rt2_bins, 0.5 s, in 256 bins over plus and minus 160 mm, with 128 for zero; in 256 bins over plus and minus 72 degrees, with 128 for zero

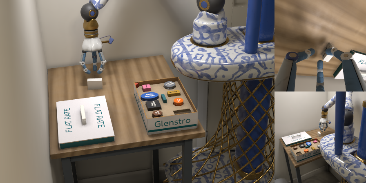R 546 -89 67, 3 15 -99, 18 97 15, 35, tips 0 -26 147, 22 13 147, -22 13 146. Base. Camera 639 1690 959, -13 -86 -50, -98 18 -5

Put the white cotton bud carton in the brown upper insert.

0 125 128 116 128 128 129 191 128 128 128 128 128 128 128 128 128 128 128 128
